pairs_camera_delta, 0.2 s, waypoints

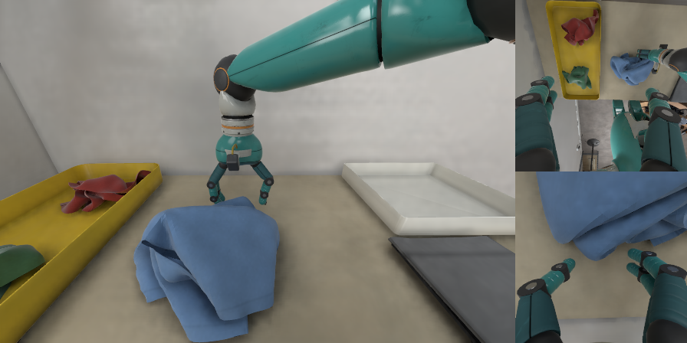R -36 60 404, 0 90 43, -100 0 -1, 76, tips 0 -47 146, 12 46 147, -12 46 147. L -297 -300 198, 0 90 43, 100 0 0, 126, tips 0 75 145, 12 -74 147, -12 -74 147. Base. Head 0 26. Camera 291, 0 -90 -44

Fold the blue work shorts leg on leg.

R: position x=+1 y=+17 z=+9 grip=+1 thumb thumb_x=+0 thumb_y=+0 thumb_z=+0 index index_x=+0 index_y=+1 index_z=+0 middle middle_x=+0 middle_y=+1 middle_z=+0 | L: position x=+0 y=+0 z=+0
